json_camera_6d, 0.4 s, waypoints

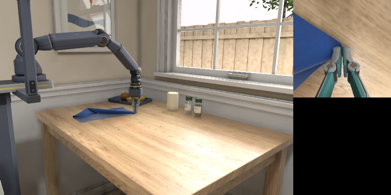R -63 73 1419, -1 98 20, 98 4 -19, 1. Camera 381, 0 -98 -20
{"arm": {"position": [-0.063, 0.073, 1.419], "rotation": [0.191, -0.194, 0.962, 0.982, 0.044, -0.186], "gripper": 0.001}}

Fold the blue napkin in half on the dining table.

{"arm": {"position": [-0.064, 0.072, 1.419], "rotation": [0.193, -0.195, 0.961, 0.981, 0.042, -0.189], "gripper": 0.020}}
